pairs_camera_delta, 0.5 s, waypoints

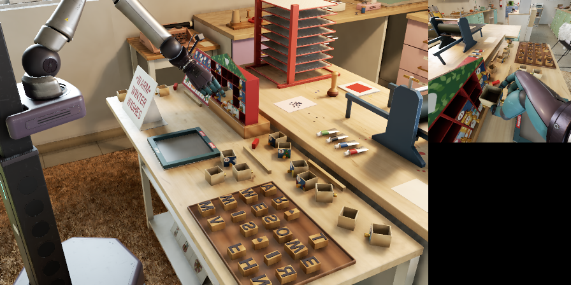R 20 -185 1597, 57 56 60, 42 43 -80, 25, tips 15 19 124, 15 73 125, 6 45 63, -10 42 56, -22 42 51. Base. Camera 788, -3 -87 -49

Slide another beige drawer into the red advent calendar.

position x=+14 y=-3 z=+7 rotation rx=+0.2 ry=+0.2 rz=-0.3 grip=-15 thumb thumb_x=+1 thumb_y=+12 thumb_z=-2 index index_x=+1 index_y=-11 index_z=-2 middle middle_x=+0 middle_y=+0 middle_z=+0 ring ring_x=+0 ring_y=+0 ring_z=+0 little little_x=+1 little_y=+0 little_z=+0 | base forward=+0 left=+0 turn_left=+0.0
